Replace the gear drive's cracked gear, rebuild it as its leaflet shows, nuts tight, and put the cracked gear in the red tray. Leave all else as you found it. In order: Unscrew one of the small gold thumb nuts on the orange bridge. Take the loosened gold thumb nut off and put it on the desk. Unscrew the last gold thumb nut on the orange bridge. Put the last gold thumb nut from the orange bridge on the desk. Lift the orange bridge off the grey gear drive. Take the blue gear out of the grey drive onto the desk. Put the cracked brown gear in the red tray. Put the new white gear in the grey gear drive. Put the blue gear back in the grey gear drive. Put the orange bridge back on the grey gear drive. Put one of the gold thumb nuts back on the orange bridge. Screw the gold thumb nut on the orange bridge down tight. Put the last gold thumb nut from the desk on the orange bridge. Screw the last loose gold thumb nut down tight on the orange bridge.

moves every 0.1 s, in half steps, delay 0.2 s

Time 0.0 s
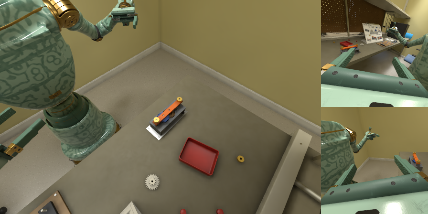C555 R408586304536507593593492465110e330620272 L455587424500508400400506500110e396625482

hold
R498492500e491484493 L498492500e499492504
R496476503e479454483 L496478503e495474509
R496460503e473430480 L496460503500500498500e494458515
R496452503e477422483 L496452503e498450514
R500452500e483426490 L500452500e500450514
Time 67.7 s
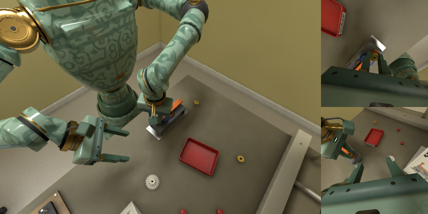C555 R475606289573567508511500401066e364583289 L496628323500600500400500504021e528558387

L500498506499382501500
L500498506499382501500
L500498506499382501500e502528504
L499496504499382501500
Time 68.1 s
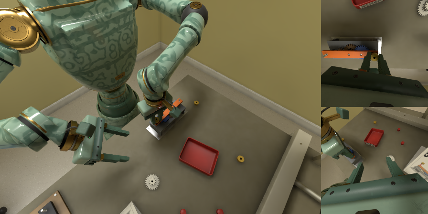C555 R475606289573567508511500401066e364583289 L496628323500600499431500428021e529562387

L499496504499382501500
L497496503499382501500
L497496503499382501500
L499496501496382502500
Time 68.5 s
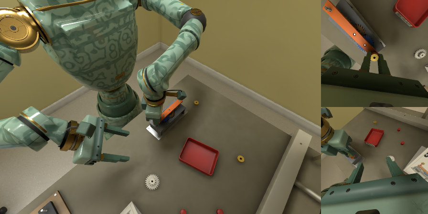C555 R475606289573567508511500401066e364583289 L496628323500600500509500400021e529567388

L499496501496382502500
L497496500496392502500
L499496499497432500500
L499496499499474501500
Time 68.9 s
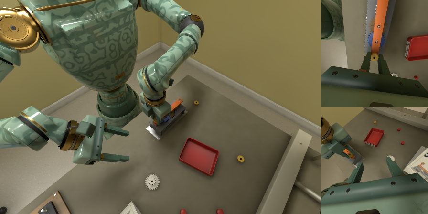C555 R475606289573567508511500401066e364583289 L496628324500600500574500433021e528572388

hold
hold
L500496500499502499515
L499496499499502499511
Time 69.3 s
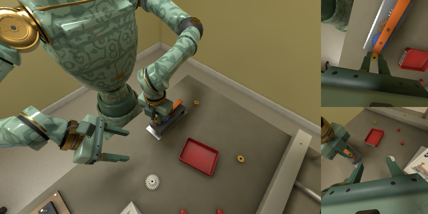C555 R475605289573567508511500401066e364583289 L496628324500600500586500450021e528574388

hold
hold
L500500503500526500500
L500500503501572501500
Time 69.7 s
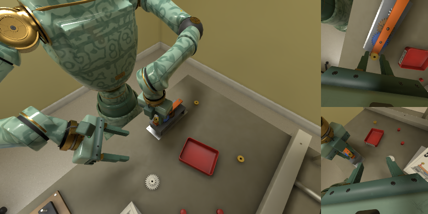C555 R475606289573567508511500401066e364583289 L496627323501600500586499449032e528573388

L501498501503604500500e504482498
L501498501501614499500
L499500501501616499500
L499500501501616499500
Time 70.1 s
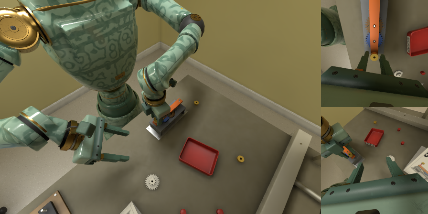C555 R475606289573567508511500401066e364583289 L496627324500600500537500407032e529570388

L499498501503616500500
L500498500503616500500
L500500500501616499500
L500500503500616500500
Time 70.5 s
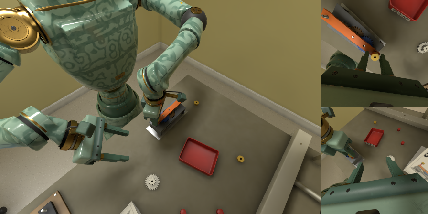C555 R475605289573567508511500401066e364583289 L496627324500600500464500407032e529565388

L500498503501616501500
L500498500503616500500
L500498500501618499500
L499500501501618499500e499488499
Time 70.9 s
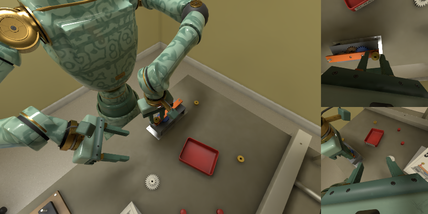C555 R475606289573567508511500401066e364583289 L496627324500600500403500477032e529559387

L500498503503616500500
L500500503503616500500
L500498500501616501500
L500498500501616501500
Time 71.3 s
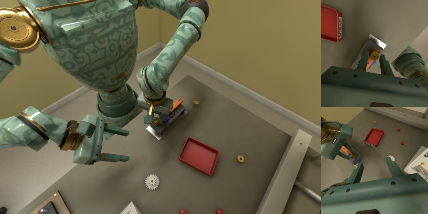C555 R475606289573567508511500401066e364583289 L496627324500600500419500559032e528556386

L500498500501616499500
L501500501501616499500
L499500501503616500500
L499500501503616500500
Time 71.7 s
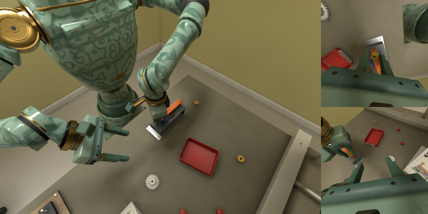C555 R475606289573567508511500401066e364583289 L496627324500600500491500600032e527552386

L499498501501590501500
L500498503500546500500
L501498501500512500485
hold
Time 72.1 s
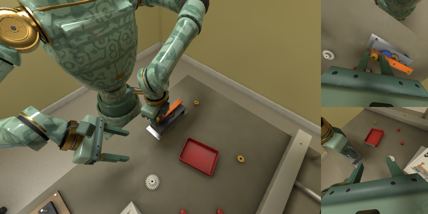C555 R475606289573567508511500401066e364583289 L496627324500600500551500586032e527550386

hold
hold
L502498504500474500500
L502498504500428500495
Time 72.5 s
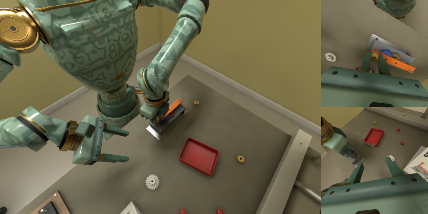C555 R475606289573567508511500401066e364583289 L496627323500600499552501585021e526550385

L502498504500394500500e504518501
L502498504500382500500
L502498504497380500500
L502498504497382500500
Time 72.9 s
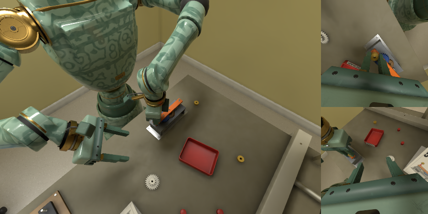C555 R475606289573567508511500401066e364583289 L496627323500600500500500600021e527552386

L502498504497382500500
L502498504497380500500
L502498504497380500500
L502496504500382500500
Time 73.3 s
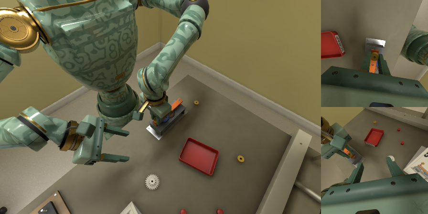C555 R475606289573567508511500401066e364583289 L496627323500600499418500557021e528556386

L502496504500382500500
L502496504497380500500
L502496504497380500500
L502496504499380501500
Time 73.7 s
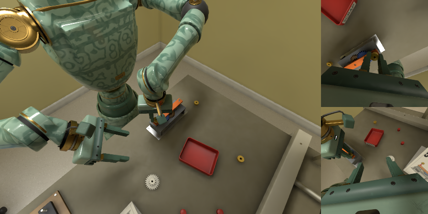C555 R475606289573567508511500401066e364583289 L496627323500600499403500475021e529559387

L501496501499380501500e500526503
L501496501499380501500
L501494501499382501500
L501494501497382500500
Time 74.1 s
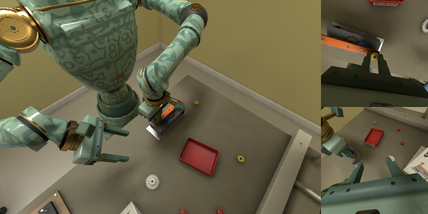C555 R475605289573567508511500401066e364583289 L496627323500600500456500410021e529564387

L501494501497382500500
L500498503499384501500
L501500501499384501500
L501500501499384501500
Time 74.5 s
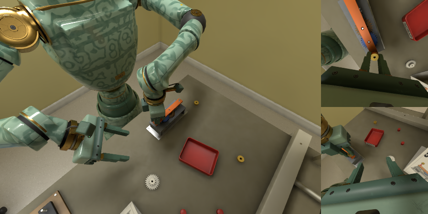C555 R475605289573567508511500401066e364583289 L496627324500600499539500408021e529569388

L501498501500408500500
L500498500500454500500
L499494501
L500484503
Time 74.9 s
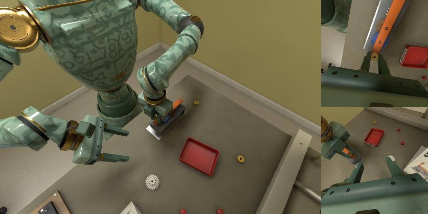C555 R475606289573567508511500401066e364583289 L496627324500600500586500449021e528572388

L500474503
L499472501
L499478501
L500488500
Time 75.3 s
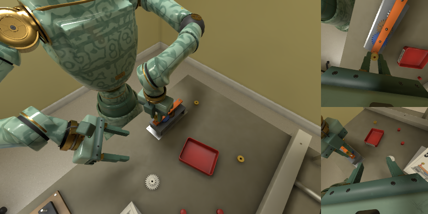C555 R475605289573567508511500401066e364583289 L496623324500600500586500449021e529570388

hold
hold
hold
L527498538500534500500e535502532
L557498577501570499500
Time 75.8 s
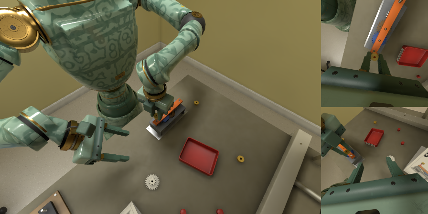C555 R475606289573567508511500401066e364583289 L496621324500600500586500449021e529569388

L572498596503586500500
L572498596503588500500
L571500595503588500500
L571500595503588500500
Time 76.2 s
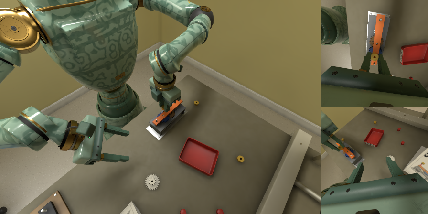C555 R475605289573567508511500401066e364583289 L507621339500600499552499415021e543566405

L572500596503588500500
L569502593503590500500
L560516582503598500500
L548534566501604499500
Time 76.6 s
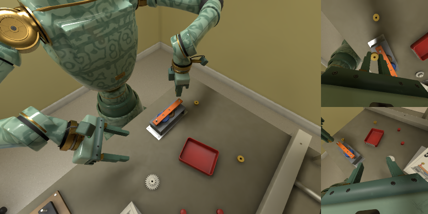C555 R475605289573567508511500401066e364583289 L522621358500600499490499400021e553561427

L530556541501608499500
L515572519501610499500
L506582505501610499500
L500582503500604500500
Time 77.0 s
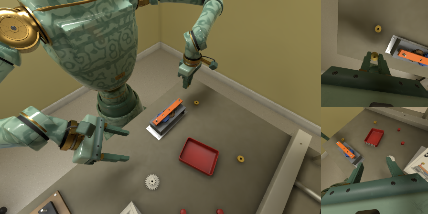C555 R475605289573567508511500401066e364583289 L531628370500600499431499428021e554560437

L499564501500570500500
L499542501500532500500
L500520500
hold
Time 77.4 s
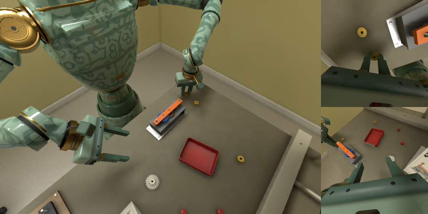C555 R475605289573567508511500401066e364583289 L531646370500600500400500491021e554566434

hold
hold
L499498501499500499515
hold
L500500500500500500500
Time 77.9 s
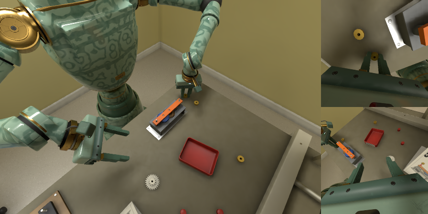C555 R475605289573567508511500401066e364583289 L531648370500600500400500493021e554566434

L500500500
L499474501
L499430501
L497400497497502500500
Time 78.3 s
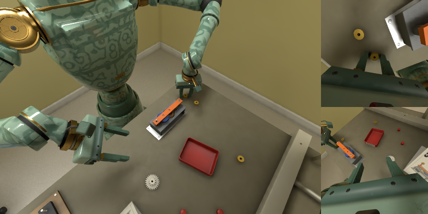C555 R475606289573567508511500401066e364583289 L531647370500600500400500493036e554565435

L495392493494506500500
L486408477483518501504
L474436454468532503500
L465464441458542505500
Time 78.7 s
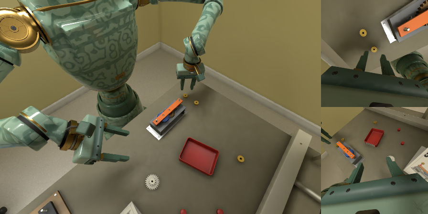C555 R475605289573567508511500401066e364583289 L531630370500600497400500495036e554557437

L460484437452544508497
L459496438454544512500
L459500441455544516500
L458500442457544520500
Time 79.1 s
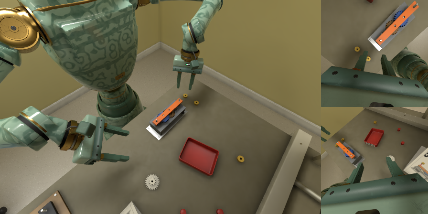C555 R475606289573567508511500401066e364583289 L524620357491594467403500526037e555560442

L458500445458542522500
L460498449461540524500
L460498452466540526504
L469498463473530521500
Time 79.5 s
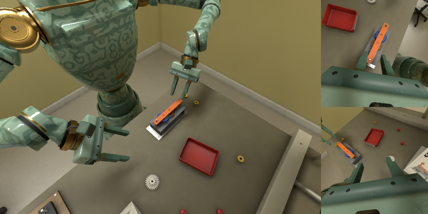C555 R475605289573567508511500401066e364583289 L515620345466578448416500555037e554571442

L484498482485514511497
hold
L499500501499500501500
hold
